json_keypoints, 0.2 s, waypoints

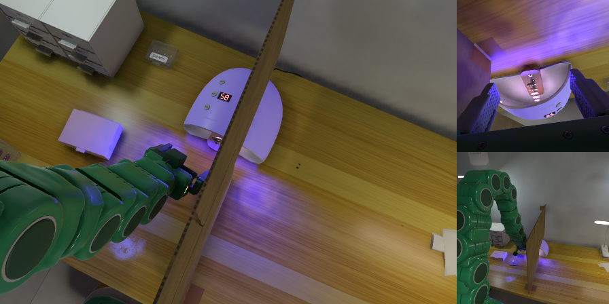R 607 -25 840, 52 -6 -85, 12 99 0, 94. Camera 453 -196 1632, 26 12 -96, 43 -90 0
{"arm": {"points": [544.2, -17.5, 942.0, 600.2, -81.7, 840.1, 613.8, 31.5, 840.0]}}

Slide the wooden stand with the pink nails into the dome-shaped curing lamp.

{"arm": {"points": [543.9, -16.0, 949.4, 597.5, -79.9, 846.0, 610.9, 33.3, 845.9]}}
